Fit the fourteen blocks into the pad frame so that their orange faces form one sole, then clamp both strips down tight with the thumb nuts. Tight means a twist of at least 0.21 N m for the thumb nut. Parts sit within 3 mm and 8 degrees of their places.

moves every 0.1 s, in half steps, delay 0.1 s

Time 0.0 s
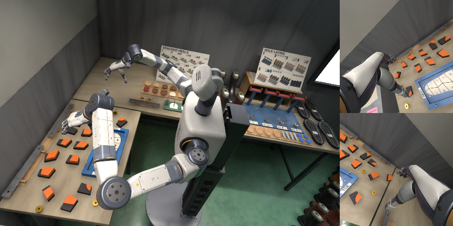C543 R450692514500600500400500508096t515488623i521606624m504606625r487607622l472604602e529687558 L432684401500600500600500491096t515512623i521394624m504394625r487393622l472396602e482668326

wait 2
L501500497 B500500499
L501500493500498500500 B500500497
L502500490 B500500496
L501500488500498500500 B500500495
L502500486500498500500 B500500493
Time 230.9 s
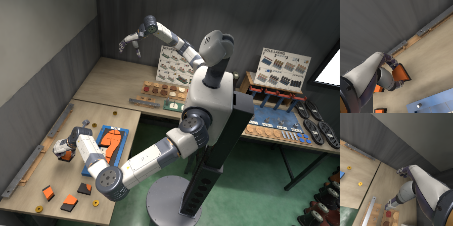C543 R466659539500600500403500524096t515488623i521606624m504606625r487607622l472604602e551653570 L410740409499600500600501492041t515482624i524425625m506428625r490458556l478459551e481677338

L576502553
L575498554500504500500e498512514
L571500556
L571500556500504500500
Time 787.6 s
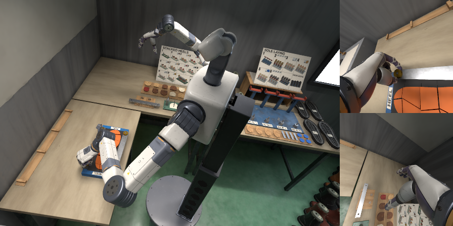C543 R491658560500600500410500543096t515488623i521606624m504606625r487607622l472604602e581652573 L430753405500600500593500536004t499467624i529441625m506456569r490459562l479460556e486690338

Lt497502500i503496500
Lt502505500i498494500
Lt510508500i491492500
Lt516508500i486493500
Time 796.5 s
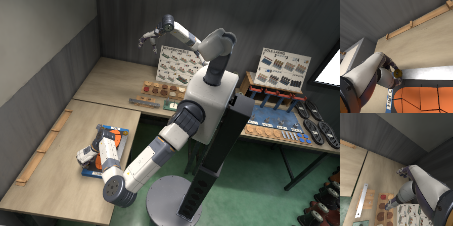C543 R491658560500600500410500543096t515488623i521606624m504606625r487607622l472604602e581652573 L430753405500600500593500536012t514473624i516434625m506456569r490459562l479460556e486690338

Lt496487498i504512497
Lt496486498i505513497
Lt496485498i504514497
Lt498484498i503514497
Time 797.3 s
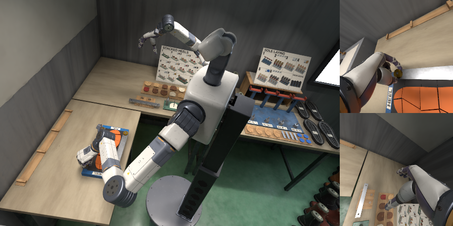C543 R491658560500600500410500543096t515488623i521606624m504606625r487607622l472604602e581652573 L430753405500600500593500536004t499467625i530441625m506456569r490459562l479460556e486690338

Lt497503500i503496500
Lt502505500i498494500
Lt510508500i491492500
Lt515508500i485493500
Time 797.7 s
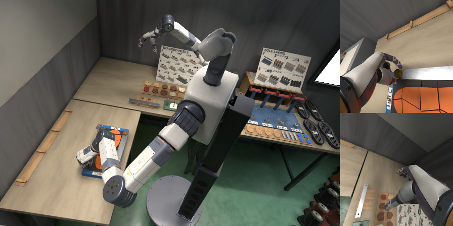C543 R491658560500600500410500543096t515488623i521606624m504606625r487607622l472604602e581652573 L430753405500600500593500536011t499471625i530435625m506456569r490459562l479460556e486690338

Lt514504499i487497500
Lt508498499i492503500
Lt503491498i498510498
Lt502487497i501513497
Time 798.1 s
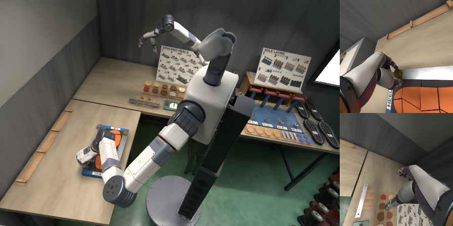C543 R491658560500600500410500543096t515488623i521606624m504606625r487607622l472604602e581652573 L430753405500600500593500536015t514474624i515433625m506456569r490459562l479460556e486690338

Lt499487497i502513497
Lt498488497
Lt497487498i503512497
Lt497487498i505513497
Lt496486498i505513497
Lt496485497i504514496
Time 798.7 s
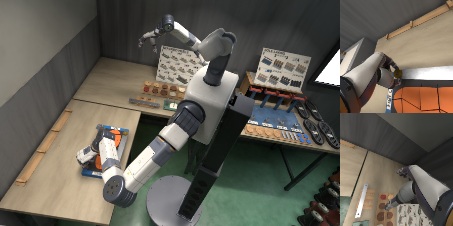C543 R491658560500600500410500543096t515488623i521606624m504606625r487607622l472604602e581652573 L430753405500600500593500536013t511473624i518434625m506456569r490459562l479460556e486690338

Lt498484497i503514496
Lt499483498i502515496
hold
Lt497497500i503502500
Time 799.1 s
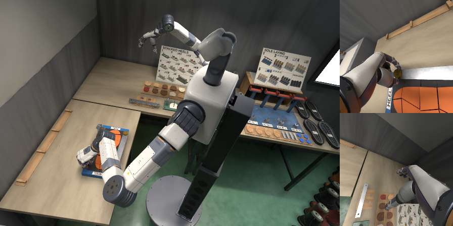C543 R491659560500600500410500543096t515488623i521606624m504606625r487607622l472604602e581652573 L430753405500600500593500536007t503469624i527439625m506456569r490459562l479460556e486690339

Lt496501500i504499500
Lt496502500i504498500
Lt499504500i500495500
Lt507507500i493492500
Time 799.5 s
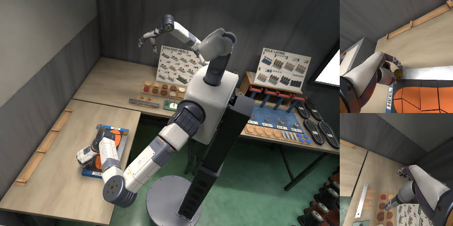C543 R491658560500600500410500543096t515488623i521606624m504606625r487607622l472604602e581652573 L430753405500600500593500536007t497469624i533438625m506456569r490459562l479460556e486690338

Lt514508500i487492500
Lt515506500i485495500
Lt510501499i490500500
Lt505493499i496507499
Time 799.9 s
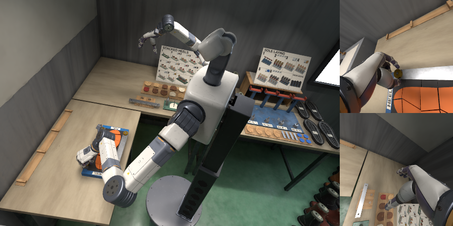C543 R491658560500600500410500543096t515488623i521606624m504606625r487607622l472604602e581652573 L430753405500600500593500536019t512477625i517429625m506456569r490459562l479460556e486690338

Lt502487498i500513498
Lt501487497i501513497
Lt498488497i502513497
Lt497488497i503513497
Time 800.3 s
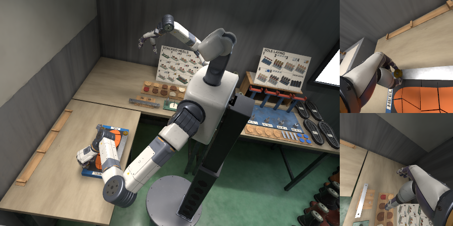C543 R491658560500600500410500543096t515488623i521606624m504606625r487607622l472604602e581652573 L430753405500600500593500536013t515473624i515433625m506456569r490459562l479460556e486690338

Lt496488498i504513497
Lt497487497i505513496
Lt497485497i505513496
Lt498485498i504514497
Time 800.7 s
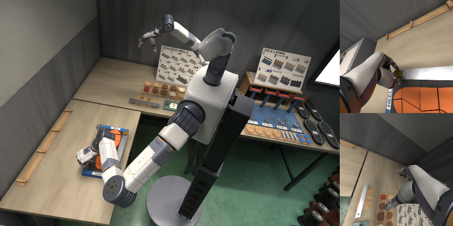C543 R491658560500600500410500543096t515488623i521606624m504606625r487607622l472604602e581652573 L430753405500600500593500536011t508472624i520435625m506456569r490459562l479460556e486690339

L500500500t499484498i503514497
Lt501485498
Lt502486498i498513496
Lt496500500i503500500
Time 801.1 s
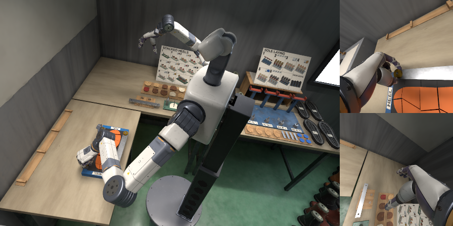C543 R491658560500600500410500543096t515488623i521606624m504606625r487607622l472604602e581652573 L430753405500600500593500536004t501467624i528440625m506456569r490459562l479460556e486690339

Lt495502500i505497500
Lt498504500i503495500
Lt504506500i497493500
Lt511508500i489492500
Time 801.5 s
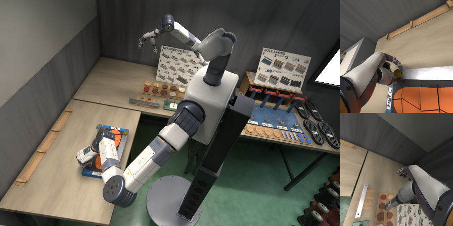C543 R491658560500600500410500543096t515488623i521606624m504606625r487607622l472604602e581652573 L430753405500600500593500536008t497469624i532437625m506456569r490459562l479460556e486690339

Lt515508500i485493500
Lt513504500i488498500
Lt507497499i494504499
Lt503489498i499511498
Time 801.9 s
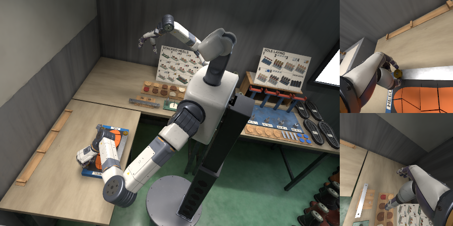C543 R491658560500600500410500543096t515488623i521606624m504606625r487607622l472604602e581652573 L430753405500600500593500536019t514477624i516430625m506456569r490459562l479460556e486690339

Lt502486498i501514498
Lt499488498i502512498
Lt498489497
Lt497488497i504512496
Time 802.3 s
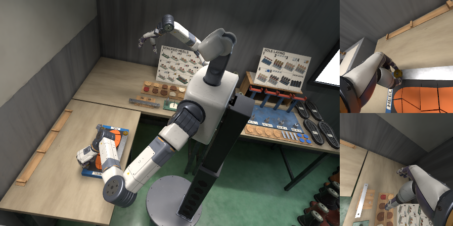C543 R491658560500600500410500543096t515488623i521606624m504606625r487607622l472604602e581652573 L430753405500600500593500536012t514472624i516434625m506456569r490459562l479460556e486690338

Lt496487497i504512496
Lt496486498i505513497
Lt497485498i504513497
Lt498485498i503513497
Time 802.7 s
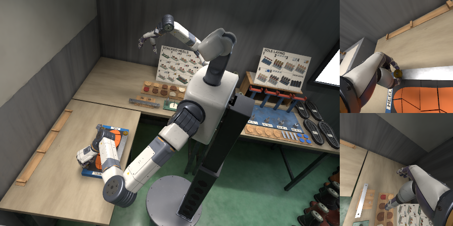C543 R491658560500600500410500543096t515488623i521606624m504606625r487607622l472604602e581652573 L430753405500600500593500536010t507471624i522436625m506456569r490459562l479460556e486690339

Lt500485498i501513496
Lt502485498i500513496
Lt496498500i503501500
Lt495501500i504497500
